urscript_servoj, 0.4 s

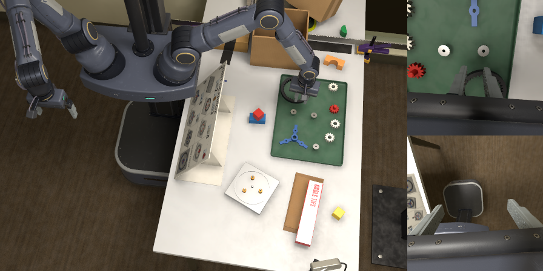R joints -14 11 5 95 -20 81 23, 408 -176 439, 0 0 -100, 0 -100 0, 110. L joints 97 38 9 89 -5 34 -97, 65 658 94, 4 -1 -100, -17 -99 0, 27. Torso joints 585. Base. Camera 1100 454 1792, -44 -9 -90, -13 99 -4
servoj([-0.2405, 0.2004, 0.0896, 1.6609, -0.3519, 1.4104, 0.4089]) # right
rq_move(0) # right
servoj([1.6853, 0.6562, 0.1527, 1.5568, -0.0886, 0.5905, -1.6948]) # left
rq_move(193) # left
set_torso([0.585])
set_base([0.000, 0.000, 0.0000])

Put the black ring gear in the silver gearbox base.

servoj([1.8299, 0.7713, 0.1720, 1.3529, -0.0820, 0.6764, -1.8461]) # left
